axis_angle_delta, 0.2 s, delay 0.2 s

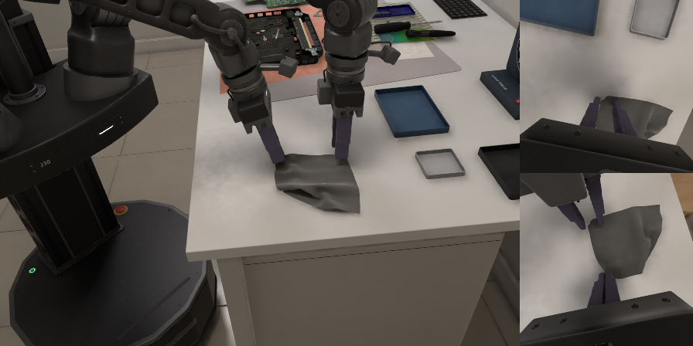R 507 223 775, 21 16 -96, 68 -73 3, 2. L 591 308 778, 0 -5 -100, 68 -73 4, 27. Camera 965 -272 1303, -55 53 -65, 74 67 -8

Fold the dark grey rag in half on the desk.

right position: -0.2 0.0 -0.3; rotation: 0.71 -0.71 -0.01 1.6; gripper: 0.5
left position: -0.3 0.6 -0.4; rotation: 0.53 -0.85 -0.01 1.9; gripper: 2.8
